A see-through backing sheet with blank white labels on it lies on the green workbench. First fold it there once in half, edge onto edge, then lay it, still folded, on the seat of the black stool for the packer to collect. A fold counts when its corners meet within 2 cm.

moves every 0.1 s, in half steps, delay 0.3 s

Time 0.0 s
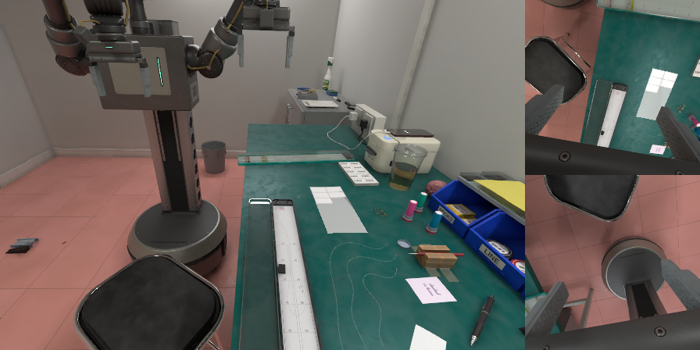C528 R410536425500600500400500498110e354450463 L504516430500600500600500502110e505445494

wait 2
L504498502
L511494506497500500500
L518490511493500501500
L526488517492500500500
L533486521489498500500e517500545
L539484524487498501500e519502553
L543484529484500501500e524506562
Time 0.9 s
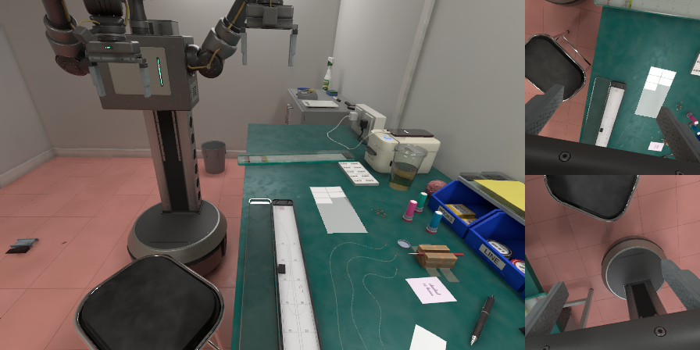C528 R410536425500600500400500498110e354450463 L506514431500600497600500501110e506446497

L548486532484500501500e530512568
L551490535482500501500e532518571
L551494538482502501500e534526575
L549498539480502502500e536534578
L547504536479504503500e536542578
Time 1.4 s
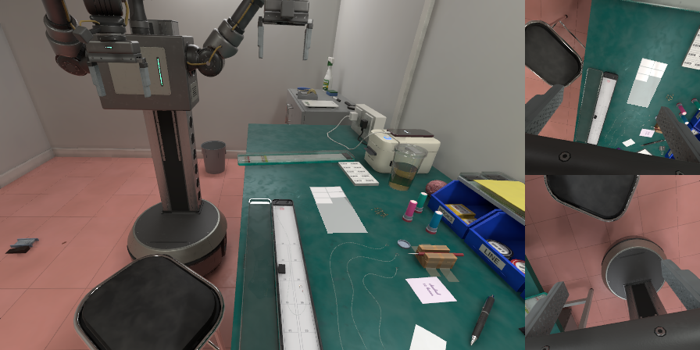C528 R410536425500600500400500498110e354450463 L517511438499599484600501502110e513447511

L544510533479504503500e538550577
L540516531479506503500e538558574
L533522524476508503500e538564568
L523526517476510503500
L517528509476512503500
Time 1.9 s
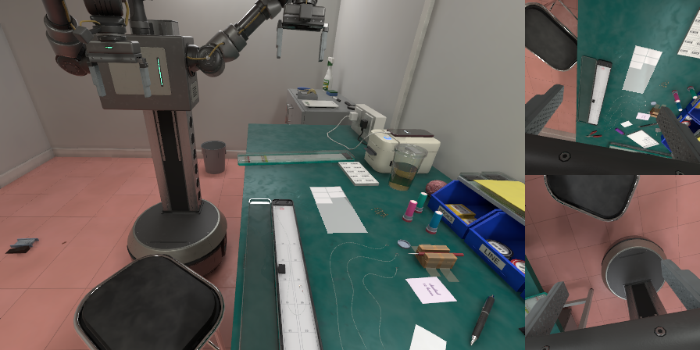C528 R410536425500600500400500498110e354450463 L530512447495594465600504498110e522457531

L508530500476514503500
L499530490474514502500
L491528481474516502500
L484524474476518500500e531582510
L477518469475518499500e528580498
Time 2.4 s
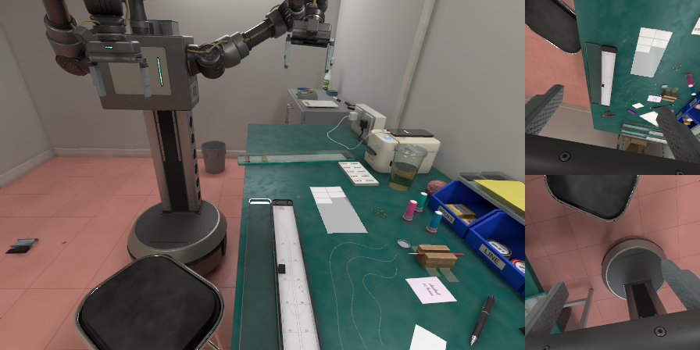C528 R410536425500600500400500498110e354450463 L535519450487583446599506486110e533477546

L469512463476520498500e526574490
L465506459476520498500e522566483
L461500457476520495500e519560474
L458494457476518495500e518556475
L456490461478518493500e514546471
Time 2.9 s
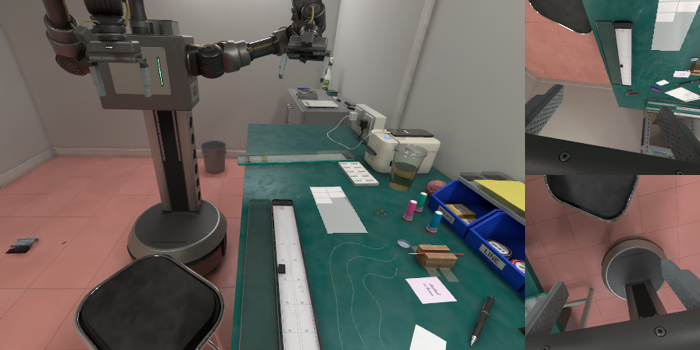C528 R410536425500600500400500498110e354450463 L530524442477570432595501469110e540497548

L456486464480518494500e513536469
L459482467480516494500e510530472
L462482470483514494500e508524471
L463482474485512492500e508520473
L467482479486510494500e504514475
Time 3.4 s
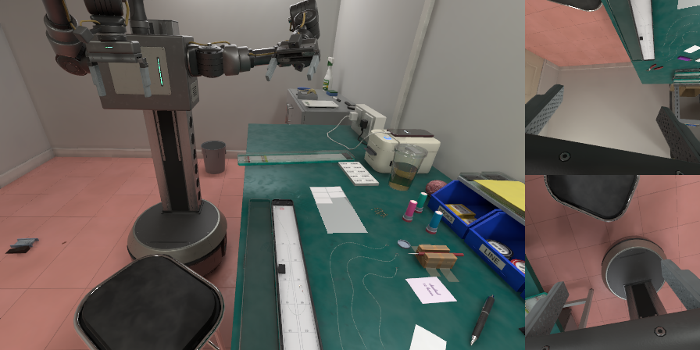C528 R410536425500600500400500498110e354450463 L519522432468557424588488455110e544510541

L474484483487510495500e504514480
L479486486490508495500
L483490491
L490494495496502498500
L496498498
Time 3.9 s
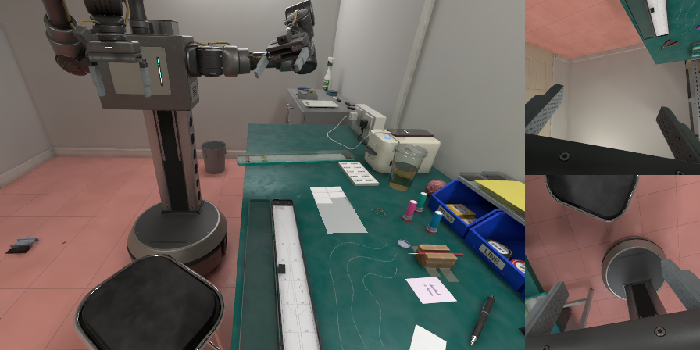C528 R410536425500600500400500498110e354450463 L511518426464548420583477448110e546516534

hold
hold
hold
hold
hold
L503504494501502499500
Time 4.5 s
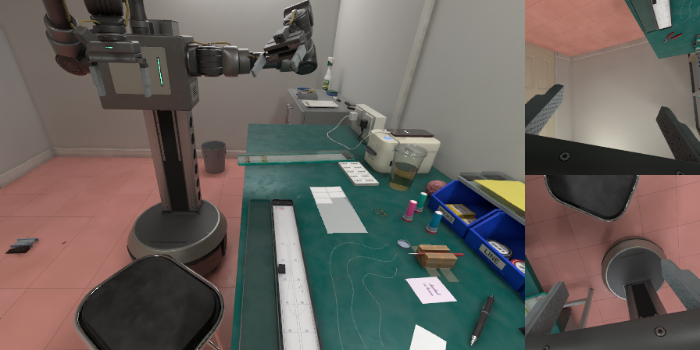C528 R410536425500600500400500498110e354450463 L509517425463547420582475448110e546516533

L508516482504502499500
L514532468507504496500
L520548451509506492500e505504446
L525568442513508488500e504506431
L528586433516512485500
L530606429521514481500
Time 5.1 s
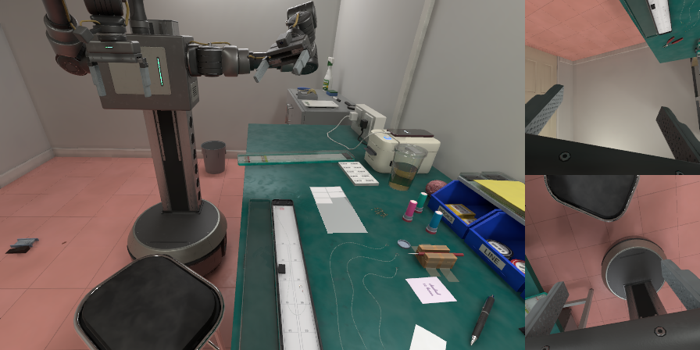C528 R410536425500600500400500498110e354450463 L511521420462550422580475445110e547516529

Re500500500 L531622431524516476500e491498402
L534634436527518470500e484492397
L539638448530522464500e478486393
L545640464531526460500e469488390
L555628477533528456500e465484394
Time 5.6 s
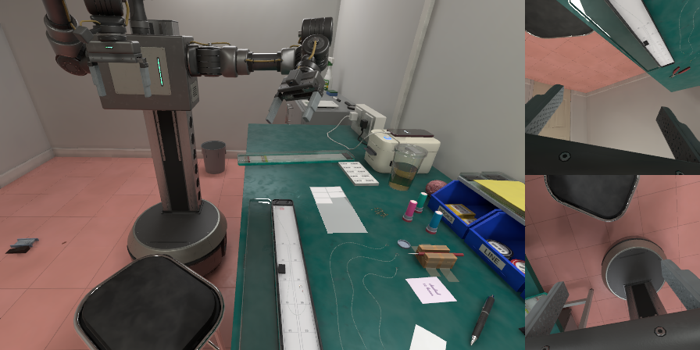C528 R410536425500600500400500498110e354450463 L519547403463569438568474431110e546517508

L563612491533528453500e458480398
L572588502535530452500e452482400
L579560509533530453500e447480407
L583534513530528453500e448474420
L583508513527526456500
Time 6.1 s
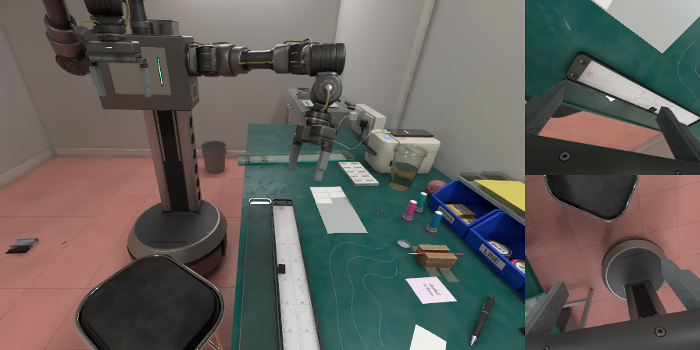C528 R410536425500600500400500498110e354450463 L532580396481593468538477410110e538513480

L576486514524522461500
L566474513523518466500
L553470508520516471500
L539472504512512478500
L524478502506506486500
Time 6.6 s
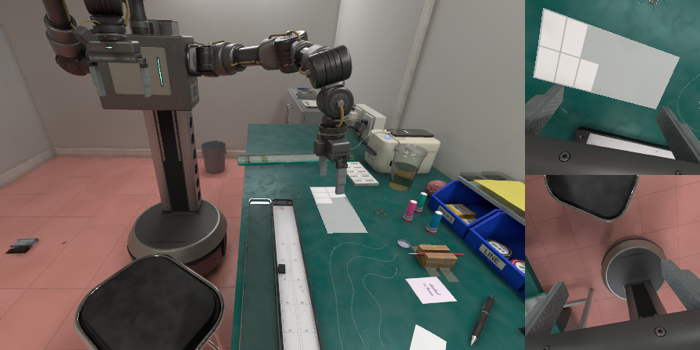C528 R410536425500600500400500498110e354450463 L553585399512599493510492401110e525508461

L511488503505502493500
L504496502
hold
hold
hold
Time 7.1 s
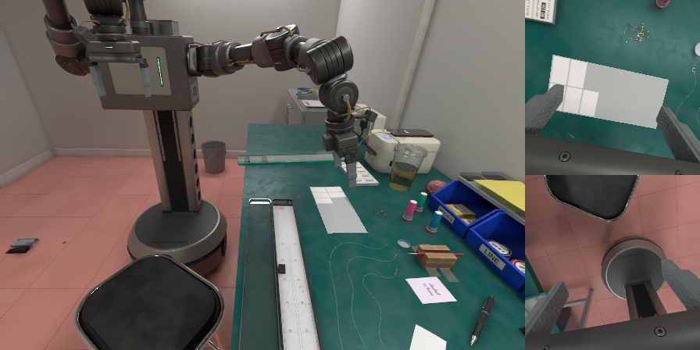C528 R410536425500600500400500498110e354450463 L560580400526597501502500400110e519505454

L496526501
L494554503
L494576503
L494580500499498499500
L494570500
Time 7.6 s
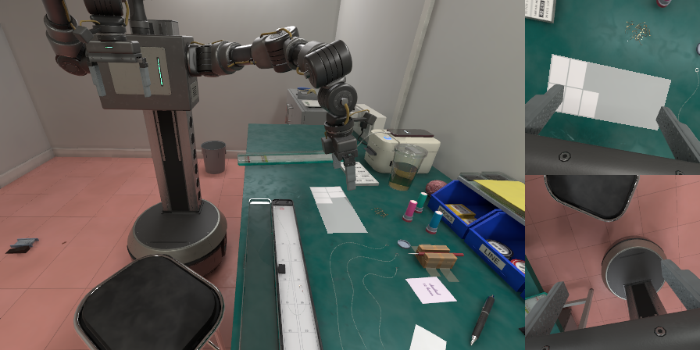C528 R410536425500600500400500498110e354450463 L559583400526597501502500400110e519506454

L496552501
L496538501
L497530500
L499526499
L500522500
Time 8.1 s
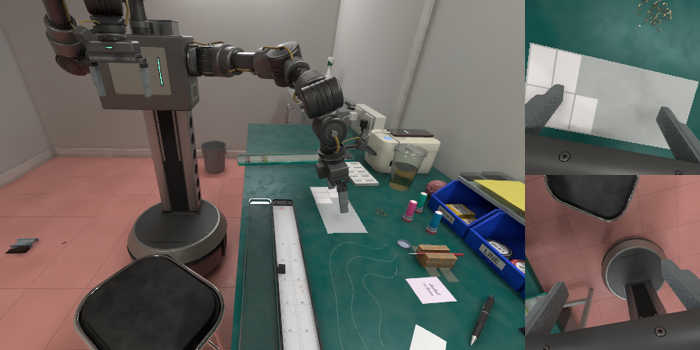C528 R410536425500600500400500498110e354450463 L558601400526596501503500400110e520516454

L500512500
L500504500
hold
hold
L500504500499500501490
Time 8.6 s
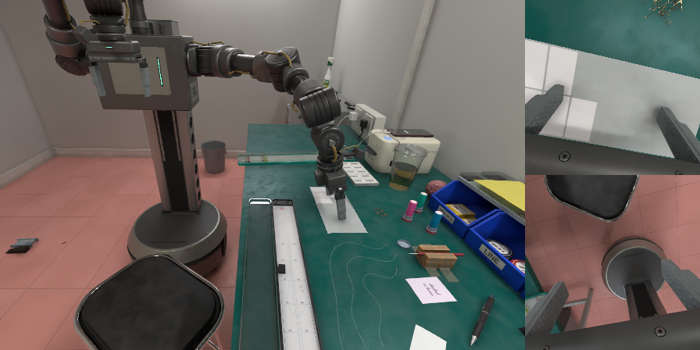C528 R410536425500600500400500498110e354450463 L558606400526596501503500400110e520520454

L500504500499500501490
L500504500500500500490
hold
hold
hold
L500504500500500500490
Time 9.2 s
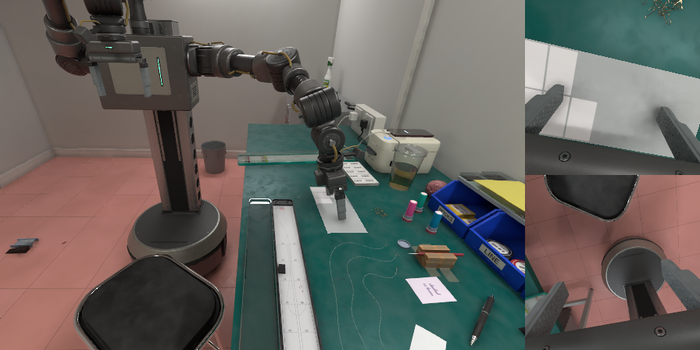C528 R410536425500600500400500498110e354450463 L558606400526597501503500400110e520520453

L500504500500500500490
L500504500500500500490
L500504500499500501490
L501504501499500501490
L503504500500500500490
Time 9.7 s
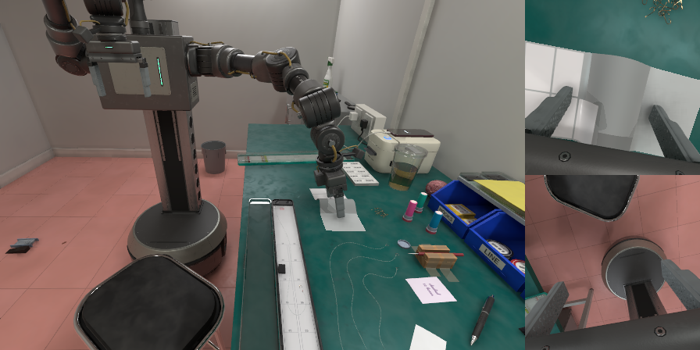C528 R410536425500600500400500498110e354450463 L558606400526596501503500400091e520520453

L500504497500500500490
L500504497500500500490
L500504500500500500490
L500504500500500500490
R500500500 L501504501500500500490
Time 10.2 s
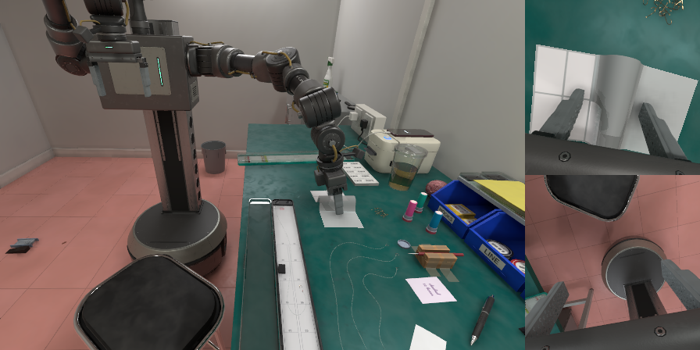C528 R410536425500600500400500498110e354450463 L558606400526597501503500400064e520520453

hold
L501504499500500500503
hold
hold
L501504501
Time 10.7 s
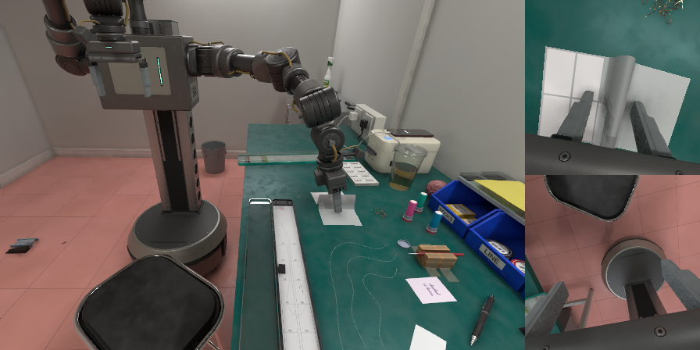C528 R410536425500600500400500498110e354450463 L558606400526597501503500400045e520520453

hold
hold
hold
L501506501
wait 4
L501500501
L501492501
L501484501
L499478501
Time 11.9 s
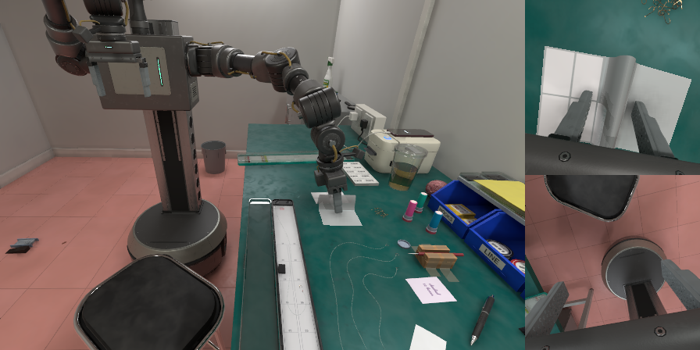C528 R410536425500600500400500498110e354450463 L558606400526597501503500400048e519520453

L499480501
hold
hold
hold
L500496500500500500490
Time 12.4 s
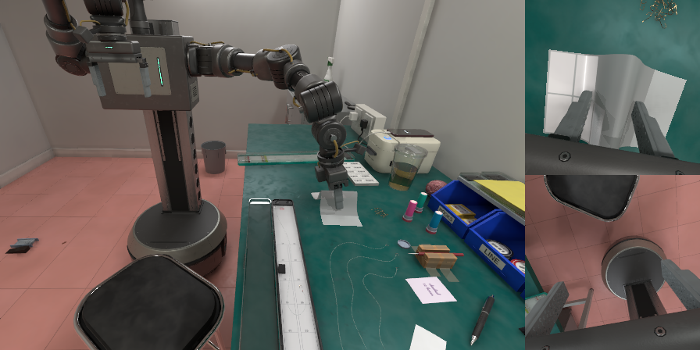C528 R410536425500600500400500498110e354450463 L558602400526597501503500400048e520517454

L500492500500500500490
L500490500500500500490
L500490500500500500490
L500490500500500500490
L499484501500500500490
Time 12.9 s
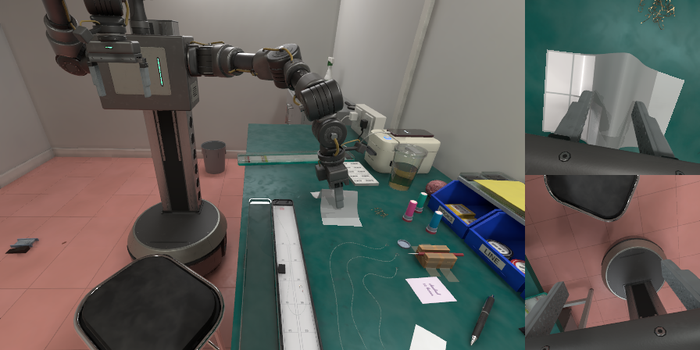C528 R410536425500600500400500498110e354450463 L558601400526597501503500400045e520517454

L497458500499500499490
L499434499494500500490
L499438493483502499490e535456547
L499462487470502500491e554474570
L499482482462500500491e559490582
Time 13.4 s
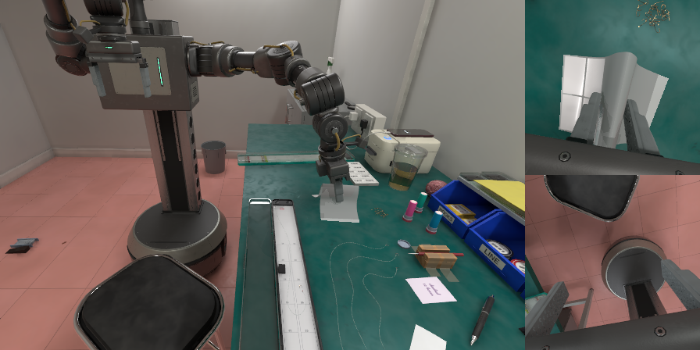C528 R410536425500600500400500498110e354450463 L558596400526596500503500400028e521514455

L498492480459500500491e556506584
L497498481460502498500e549518580
L496500484462502500500
L498510491465502500495
L498524504473500500500
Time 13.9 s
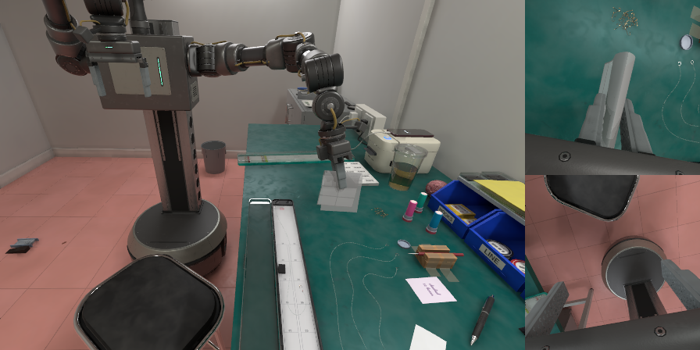C528 R410536425500600500400500498110e354450463 L558587396527593476502474403018e533508472

L498542521490500501500
L497554530508500500500
L497552530520502501500
L498544524525500501500
L499538517528500501500
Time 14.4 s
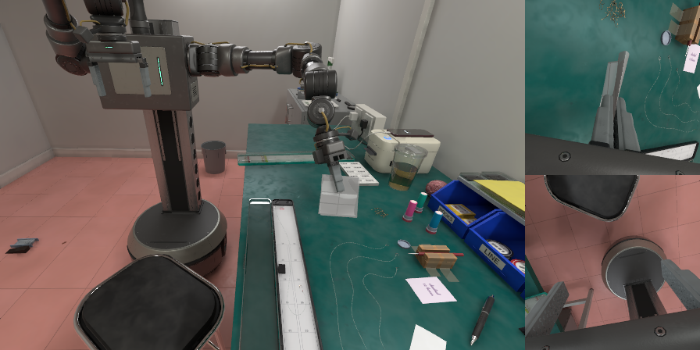C528 R410536425500600500400500498110e354450463 L557591396527584454502451413002e541515487

L501532516528500501500
L500522511521500499500
L498514507513500499500
L498506504507500499500
hold
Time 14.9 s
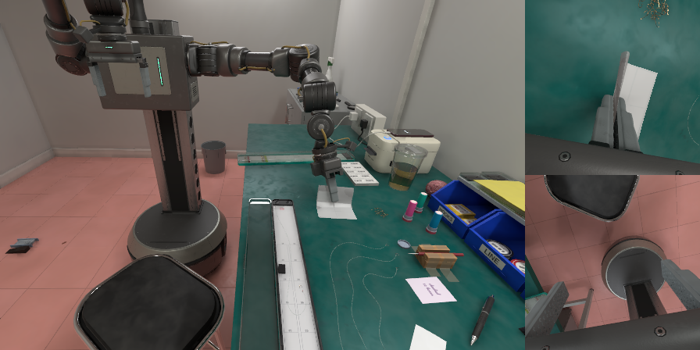C528 R410536425500600500400500498110e354449463 L557603402526593473502471404002e537516478

hold
hold
L500498503497500500523
L500498506492500500500
L501498510484500501500
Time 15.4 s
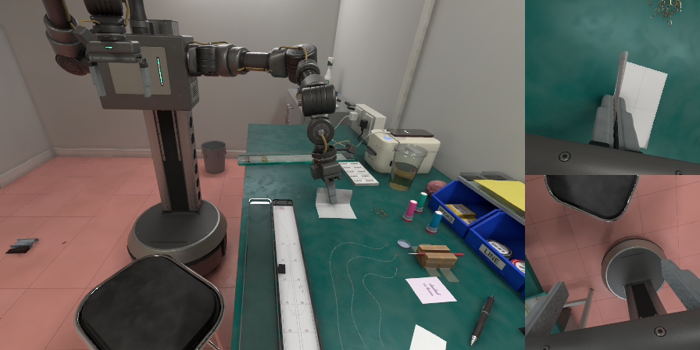C528 R410536425500600500400500498110e354450463 L557605403527594479501478403002e535517474

L501496513476500500500
L501498521470500500500
L501498521467500500500
L500498524467500500500
L500496524467500500500
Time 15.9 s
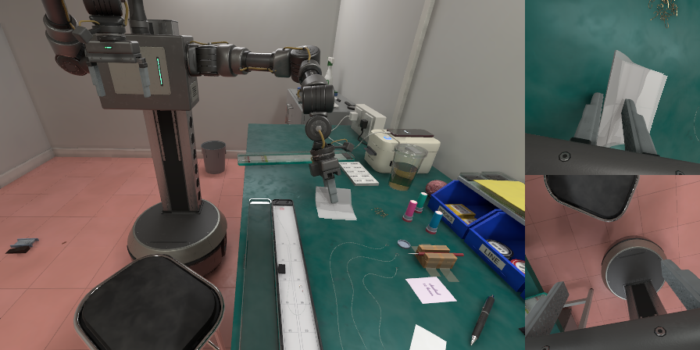C528 R410536425500600500400500498110e354450463 L557604405527590466501465406024e539518483

L500496524467500500500
L499496523470500500500
L499496517476500500500
L500496511482500501500
L500496506
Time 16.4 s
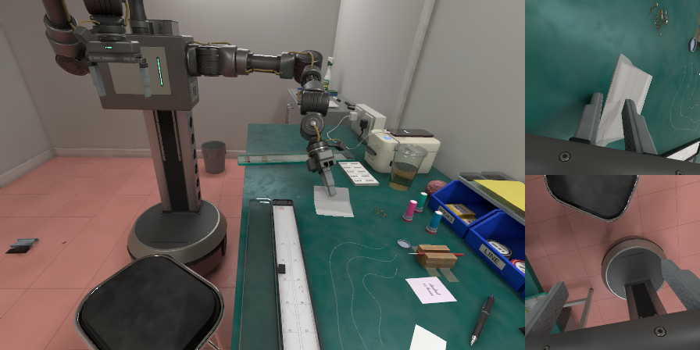C528 R410536425500600500400500498110e354450463 L557602410527576441502439421025e546522505

hold
hold
hold
hold
hold
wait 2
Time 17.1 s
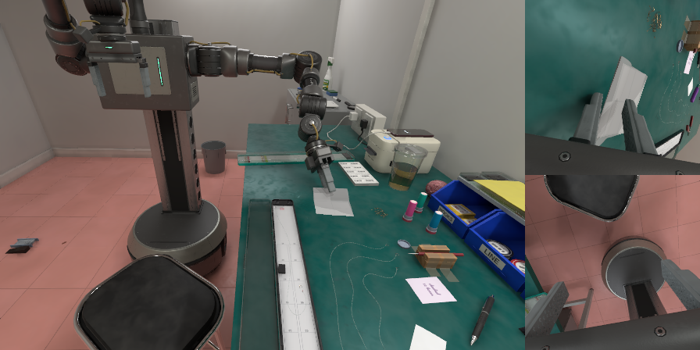C528 R410536425500600500400500498110e354450463 L557602412527570434502431428025e547523514

hold
L498500504
L498500507
L498500507
hold
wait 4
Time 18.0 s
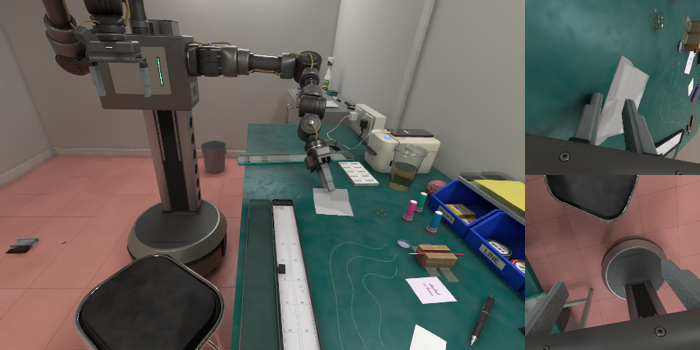C528 R410536425500600500400500498110e354450463 L557602413527570434502431428025e547523515

hold
L500498503
L501498507
hold
L500500503
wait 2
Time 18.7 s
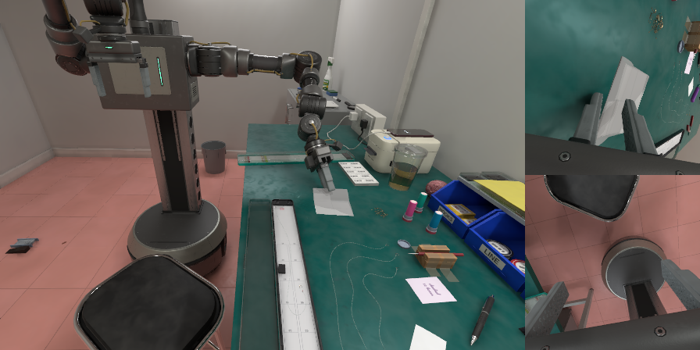C528 R410536425500600500400500498110e354450463 L557602414527570434502431428025e547523515

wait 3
L499500496499500499475
L499500493
L499500496500500500500
L499494499
L500468500
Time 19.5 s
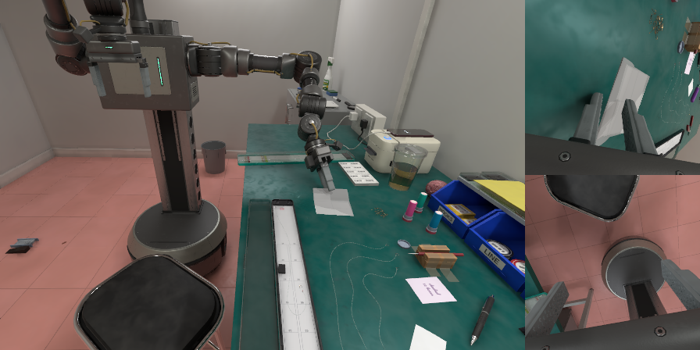C528 R410536425500600500400500498110e354450463 L557602414527570434502431428024e547523515

L500438500
L500414500
L500406500
L500418500
L500438500
